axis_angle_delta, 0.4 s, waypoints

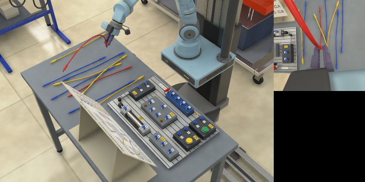R 523 -122 213, 63 6 -77, 13 -99 3, 9. Base. Camera 1206 1144 1398, -37 -56 -74, -80 60 -5

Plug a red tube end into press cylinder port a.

position: 0.9 4.2 0.6; rotation: -0.14 0.10 0.98 25.3; gripper: 0.0
